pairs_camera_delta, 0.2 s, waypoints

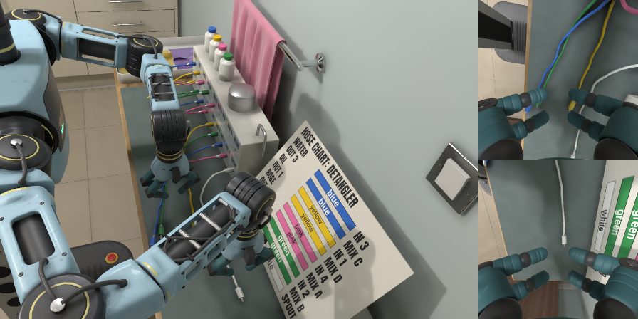R -7 219 752, -10 71 69, 94 -17 31, 24, tips 19 -20 109, 19 20 109, -19 20 109, -19 -20 109. L -173 82 919, -11 70 71, 87 -27 40, 23, tips 19 20 109, 19 -20 109, -19 -20 109, -19 20 109. Base. Camera 1590, 10 -71 -69

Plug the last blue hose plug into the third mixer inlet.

R: position x=+0 y=+0 z=+0 thumb thumb_x=+0 thumb_y=+0 thumb_z=+0 index index_x=+0 index_y=+1 index_z=-1 middle middle_x=+0 middle_y=+0 middle_z=+0 ring ring_x=+0 ring_y=-1 ring_z=-1 | L: position x=-9 y=+19 z=-2 rotation rx=-0.7 ry=+4.7 rz=+4.7 grip=+1 thumb thumb_x=+0 thumb_y=+0 thumb_z=+0 index index_x=+0 index_y=+0 index_z=+0 middle middle_x=+0 middle_y=+0 middle_z=+0 ring ring_x=+0 ring_y=+0 ring_z=+0 | base forward=+0 left=+0 turn_left=+0.0
